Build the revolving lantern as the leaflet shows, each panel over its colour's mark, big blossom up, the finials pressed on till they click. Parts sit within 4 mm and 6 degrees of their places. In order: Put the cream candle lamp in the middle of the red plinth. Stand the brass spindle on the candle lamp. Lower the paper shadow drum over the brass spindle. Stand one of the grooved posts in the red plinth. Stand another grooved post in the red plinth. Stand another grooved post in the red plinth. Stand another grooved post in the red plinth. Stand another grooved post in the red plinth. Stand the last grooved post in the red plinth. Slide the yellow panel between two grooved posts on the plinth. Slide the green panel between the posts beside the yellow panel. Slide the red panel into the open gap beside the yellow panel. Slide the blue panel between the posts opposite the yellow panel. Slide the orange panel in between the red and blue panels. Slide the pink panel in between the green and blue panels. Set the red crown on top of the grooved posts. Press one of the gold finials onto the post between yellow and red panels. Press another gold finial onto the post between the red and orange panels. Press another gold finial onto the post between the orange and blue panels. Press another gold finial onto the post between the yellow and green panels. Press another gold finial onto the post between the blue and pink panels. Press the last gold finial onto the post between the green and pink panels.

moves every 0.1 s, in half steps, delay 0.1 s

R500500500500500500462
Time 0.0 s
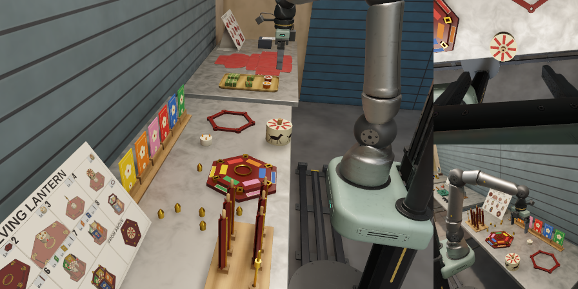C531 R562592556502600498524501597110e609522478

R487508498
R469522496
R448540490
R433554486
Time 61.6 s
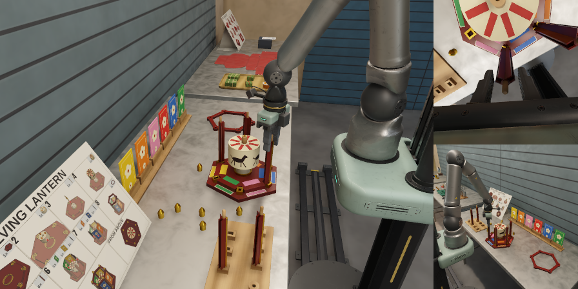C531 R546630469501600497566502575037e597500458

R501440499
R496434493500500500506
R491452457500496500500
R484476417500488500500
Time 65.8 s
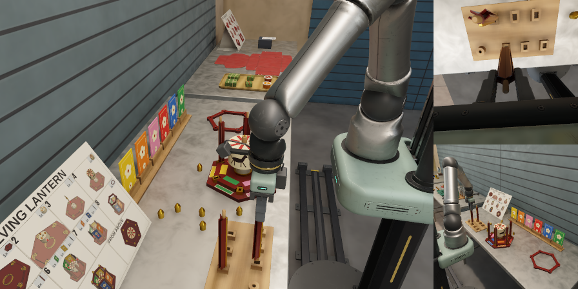C531 R528625389502600498523501597026e588511426

hold
hold
R497496524500510500500
R495494554500524500500
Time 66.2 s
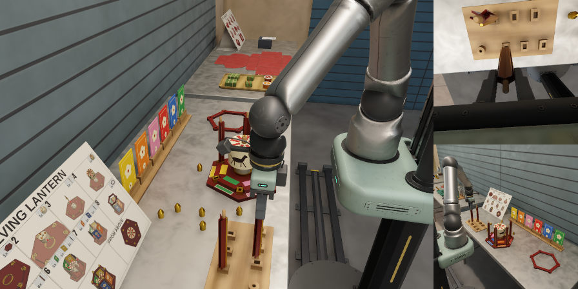C531 R528624390502600498524501597026e588511427

R493490585499544499500
R494490603499560499500
R495490613500570500500
R493492612501574499500
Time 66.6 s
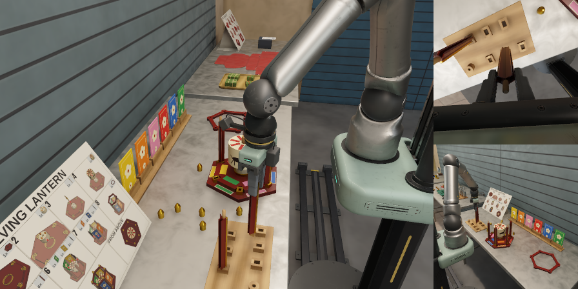C531 R527622409501600497558502582026e590507434

R489496607501576499500
R487498604501576499500
R486500607501578499500
R488502608503576500500e494498511
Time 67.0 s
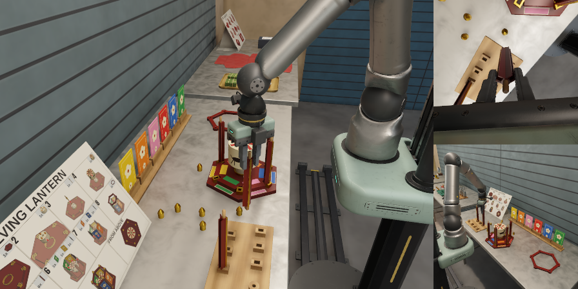C531 R525621432500600497593501536026e592504441

R489512610501568501500e485502508
R492518602500558500500
R493518579501542499500
R495514548503524500500
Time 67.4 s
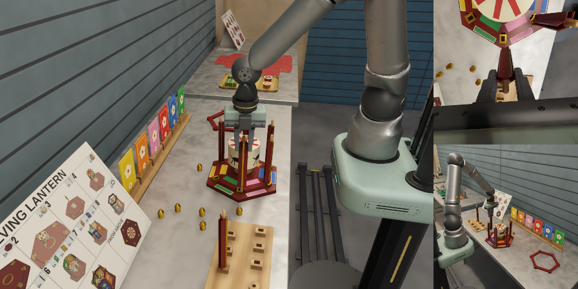C531 R524624455499600497599501488026e588505444

R499508523501510501500
R500502508
R500500500500500500500
hold
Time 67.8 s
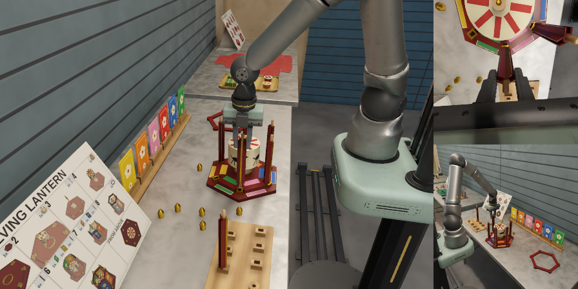C531 R523625460498600498598501480026e586505444

hold
R499504499
R499510499
R499514499
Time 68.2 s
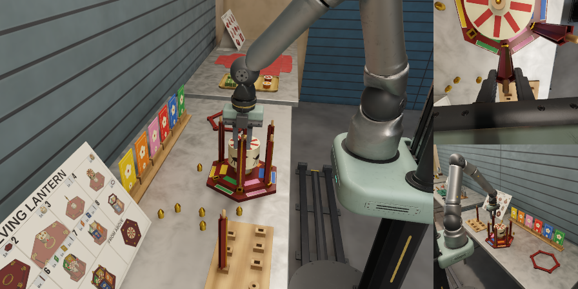C531 R523626459499600498598501480026e585506444

R497516500
R499520499
R500522500
R500514500
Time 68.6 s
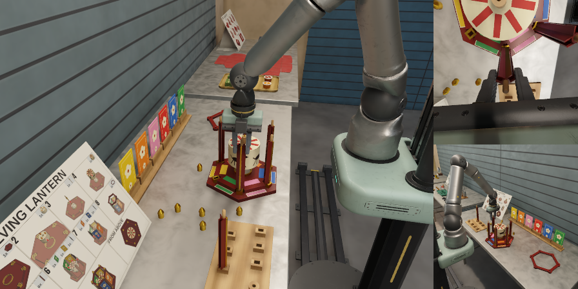C531 R523630459499600498598501480026e582507443

hold
hold
R500504500500500500514
R500504500500500500511
hold
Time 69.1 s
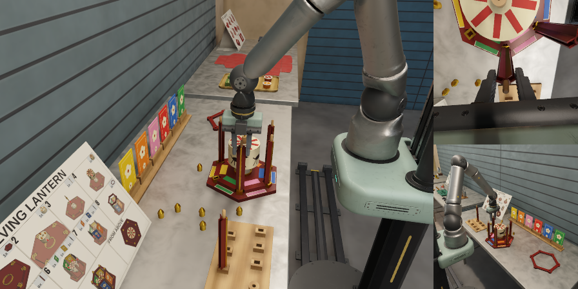C531 R523631459499600498598501480040e581508442

hold
R501488499
R501466499
R501446499
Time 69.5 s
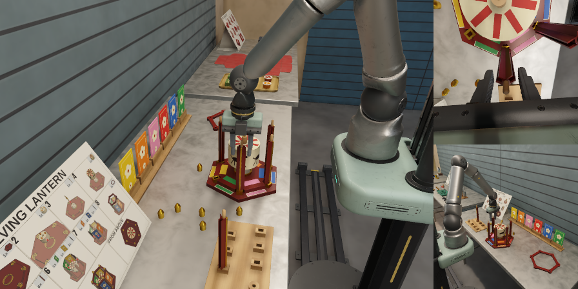C531 R523630459499600498598501480037e582508443

R500438500
R495446486500490500506
R491468460500474500500
R483484437500456500500
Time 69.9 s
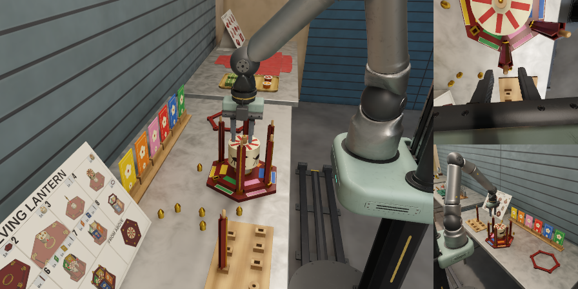C531 R523618458498600498599501483043e590503446

R481492425500440500500
R482496424500432500500
R486500429500430500500
R489500432500432500500
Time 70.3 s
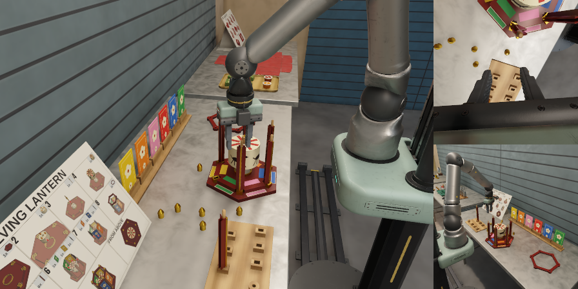C531 R519616443499600498597501525043e590504444

R489498432499432499500
R488500430499430499500
R484500428500430500500e487514477
R484502426499434501500e486516472
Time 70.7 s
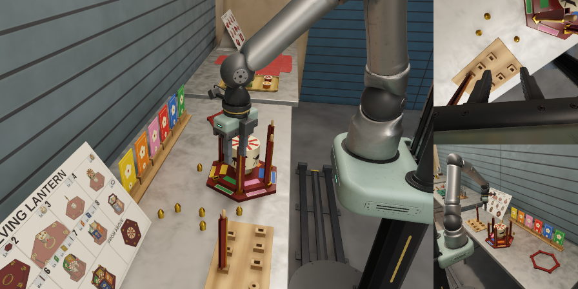C531 R516616428501600498571501571043e587506441

R485502424499440501500
R487502436500452500500
R491500451500468500500
R494498470500482500500
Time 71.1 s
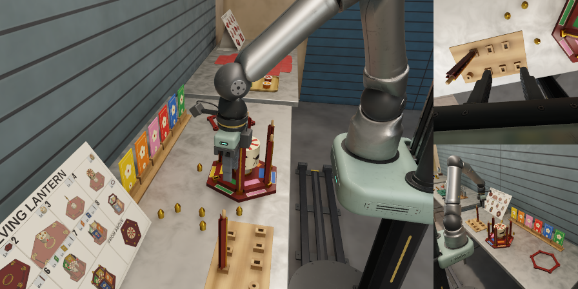C531 R512616413502600498533501595043e584509435

R496498487
hold
hold
hold
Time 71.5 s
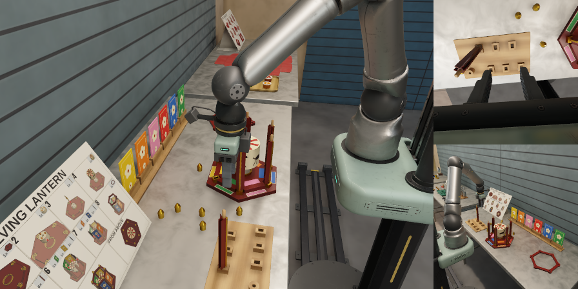C531 R511616409502600499525501597043e583510434

B500504500
B500517500
B500532499
B500543499
B500545500
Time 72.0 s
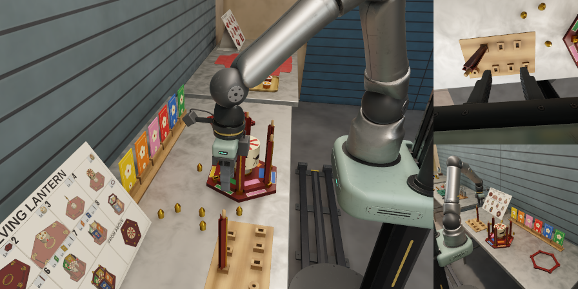C531 R510616402502600498525501597043e581510427

B500537500
B499522500
hold
hold
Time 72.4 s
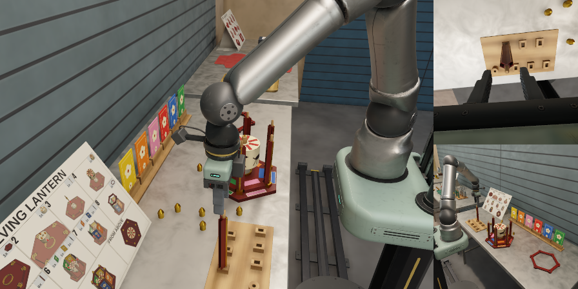C531 R506616386502600499525501597043e578510411

hold
hold
hold
hold
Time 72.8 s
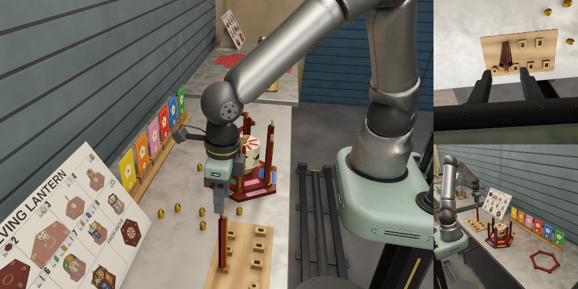C531 R507616387502600498525501597043e578510412

R503522500500498500500
R506544500
R504556502500498500500
R503556500
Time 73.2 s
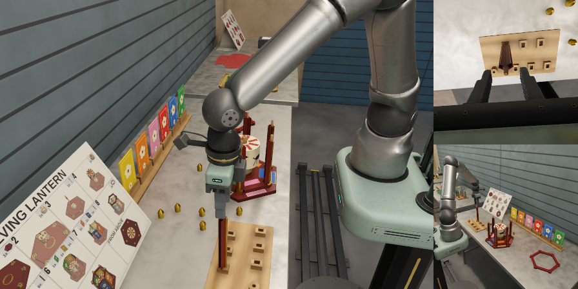C531 R507621387502600499524501597043e577512410

R501548499
R500534497
R500518500
hold
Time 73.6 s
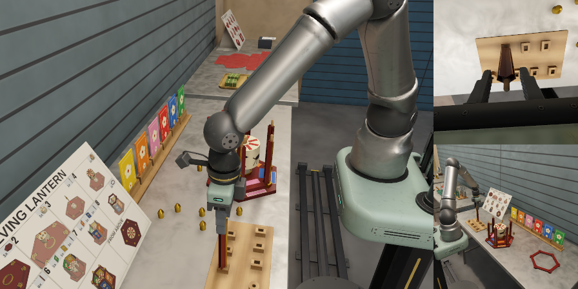C531 R508631387502600499524501597043e573515408

R500500500
R500500500500500500460
R500500500500500500460
R500500500500500500473
